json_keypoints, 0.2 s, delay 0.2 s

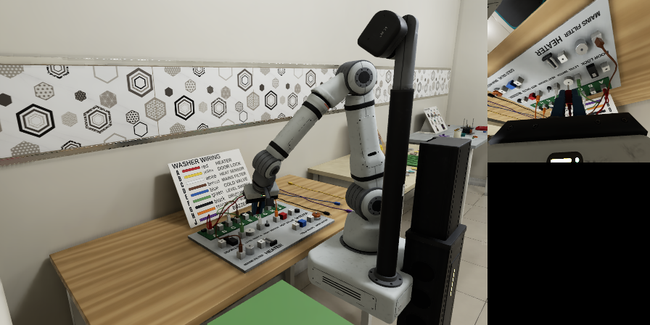R 344 242 979, 43 -22 -88, 44 90 -1, 12. Base. Camera -384 958 1415, 72 -65 -25, -68 -73 -3
{"arm": {"points": [292.4, 267.9, 1083.7, 337.1, 227.4, 978.7, 351.1, 256.0, 978.5]}, "base": [0.0, 0.0, 0.000]}

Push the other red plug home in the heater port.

{"arm": {"points": [262.9, 275.7, 992.9, 328.2, 225.8, 904.9, 338.3, 243.1, 904.9]}}
